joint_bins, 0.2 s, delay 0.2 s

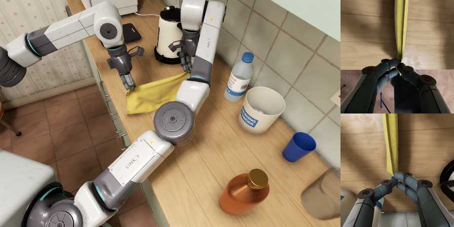R joints 135 35 -95 39 -86 109 138, 757 -382 138, 3 -3 -100, 71 71 0, 0, tips 0 -8 146, 12 2 146, -12 5 147. L joints 132 -13 -79 43 -76 100 -74, 584 -209 140, 2 -16 -99, -71 -70 9, 0, tips 0 8 147, 12 -4 148, -12 -5 147. Torso joints 90. Camera 88 -501 700, 59 16 -79, 31 -95 3

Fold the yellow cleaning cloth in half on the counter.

126 130 128 131 128 125 130 1 128 128 128 128 128 128 128 128 128 126 126 126 125 128 130 126 0 128 128 128 128 128 128 128 128 128 128
